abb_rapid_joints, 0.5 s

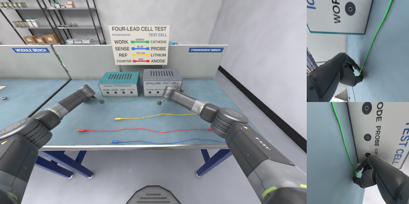R joints 73 14 -80 58 15 -79 31, 679 -208 13, 6 -70 -71, 100 9 0, 5, tips 15 33 125, 15 63 126, 6 44 75, -10 41 66, -22 39 59. L joints 71 40 -72 52 21 -56 16, 676 511 13, 0 70 -71, -100 0 0, 5, tips 15 -32 125, 16 -59 126, 6 -44 75, -10 -41 66, -22 -39 59. Torso joints 279. Base. Head 0 40. Camera 104 2 523, 73 0 -68, 0 -100 0
T_ROB_R: MoveAbsJ [73.2,14.0,-79.8,57.8,15.1,-79.4,31.1], vmax, fine, tool0;
T_ROB_R: g_MoveTo 5.4;
T_ROB_R: Set_thumb [14.8,33.0,124.5];
T_ROB_R: Set_index [15.1,62.9,126.1];
T_ROB_R: Set_middle [6.4,43.9,74.5];
T_ROB_R: Set_ring [-9.6,40.6,66.3];
T_ROB_R: Set_little [-21.6,39.5,59.2];
T_ROB_L: MoveAbsJ [70.7,39.7,-72.1,51.6,21.3,-55.5,15.8], vmax, fine, tool0;
T_ROB_L: g_MoveTo 4.7;
T_ROB_L: Set_thumb [15.1,-31.6,124.7];
T_ROB_L: Set_index [15.6,-59.0,126.0];
T_ROB_L: Set_middle [6.2,-43.6,74.8];
T_ROB_L: Set_ring [-9.9,-40.6,65.6];
T_ROB_L: Set_little [-21.7,-39.5,59.1];
Set_torso [279.4];
Set_base [0.0,0.0,0.0];
Set_head [-0.1,40.0];

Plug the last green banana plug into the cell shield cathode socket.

T_ROB_R: MoveAbsJ [73.2,13.9,-79.8,57.6,15.2,-79.3,31.1], vmax, fine, tool0;
T_ROB_R: g_MoveTo 0.4;
T_ROB_R: Set_thumb [17.7,61.1,113.0];
T_ROB_R: Set_index [20.3,32.5,113.2];
T_ROB_R: Set_middle [6.4,43.9,71.5];
T_ROB_R: Set_ring [-9.7,40.6,63.3];
T_ROB_R: Set_little [-20.6,39.5,57.2];
T_ROB_L: MoveAbsJ [70.7,39.6,-72.1,51.4,21.3,-55.4,15.7], vmax, fine, tool0;
T_ROB_L: g_MoveTo 0.1;
T_ROB_L: Set_thumb [18.8,-65.8,109.1];
T_ROB_L: Set_index [22.9,-24.1,107.9];
T_ROB_L: Set_middle [6.2,-43.6,71.6];
T_ROB_L: Set_ring [-9.9,-40.6,62.6];
T_ROB_L: Set_little [-20.7,-39.5,56.1];
Set_base [0.0,-0.1,0.0];
